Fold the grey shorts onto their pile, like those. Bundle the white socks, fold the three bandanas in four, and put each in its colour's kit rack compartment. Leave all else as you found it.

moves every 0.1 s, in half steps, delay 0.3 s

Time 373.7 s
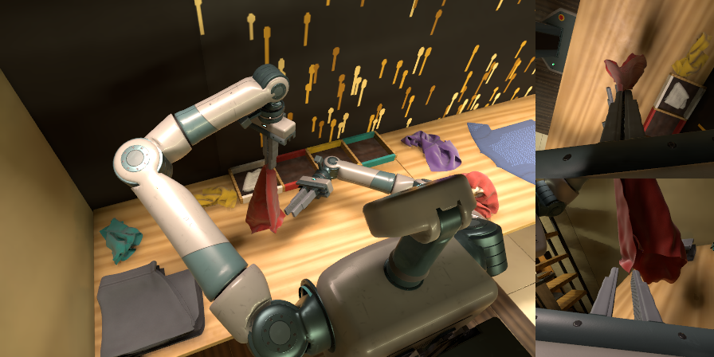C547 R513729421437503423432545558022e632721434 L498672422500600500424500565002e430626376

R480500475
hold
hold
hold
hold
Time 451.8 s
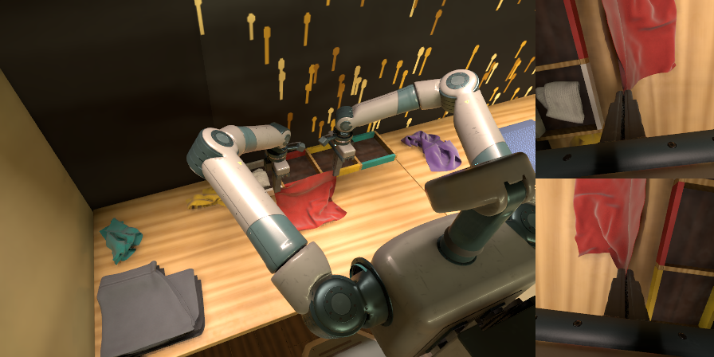C547 R563743481500600500467500594002e637637462 L504743461500600500533500406002e464636396

hold
hold
hold
L503498499
hold
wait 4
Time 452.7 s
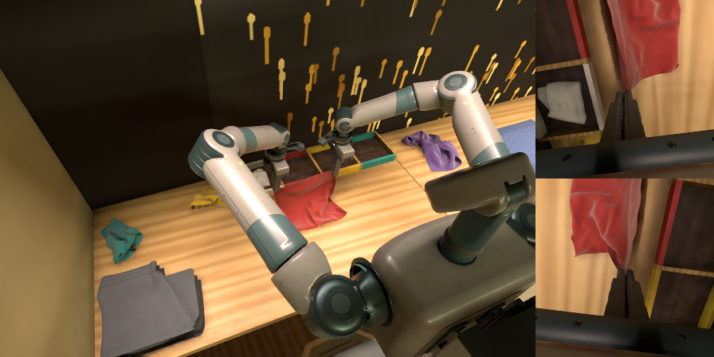C547 R562744482500600500467500594002e636638462 L504744462500600500533500406002e464637397

hold
R503490493 L503492493
R505484487 L505484487
R506472479 L509472478499502502500
R509464473 L513462473
R511454466 L513454467
R513450462 L516450461
R514448458498500499500e517464490 L515448457e494460478
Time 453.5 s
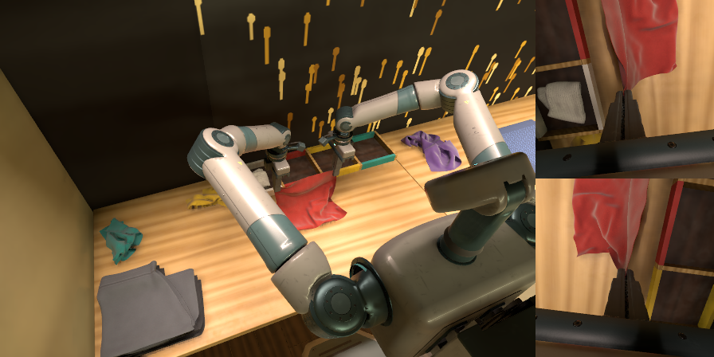C547 R563742481500600500467500594002e637637462 L505743461500600500533500406002e464636396

R515444457e518462488 L517444457
R515444457e519460486 L515444457
R517444457 L515446457
R514448458 L514450458
R514452460 L513454462
